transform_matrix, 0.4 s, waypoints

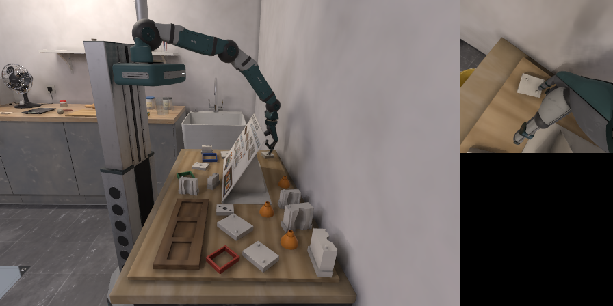R 511 335 80, -62 -6 -78, 78 6 -62, 72, tips 15 -12 123, 15 106 123, 6 44 74. Base. Camera 626 -952 528, -21 91 -36, 97 24 2
matrix: -0.085 0.780 -0.620 0.511 0.996 0.057 -0.065 0.335 -0.015 -0.623 -0.782 0.080; gripper: 0.072; thumb: 0.015 -0.012 0.123; index: 0.015 0.106 0.123; middle: 0.006 0.044 0.074
base: 0.000 0.000 0.000

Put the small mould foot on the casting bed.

matrix: -0.082 0.781 -0.619 0.511 0.996 0.054 -0.064 0.335 -0.016 -0.622 -0.783 0.076; thumb: 0.016 -0.012 0.123; index: 0.016 0.106 0.123
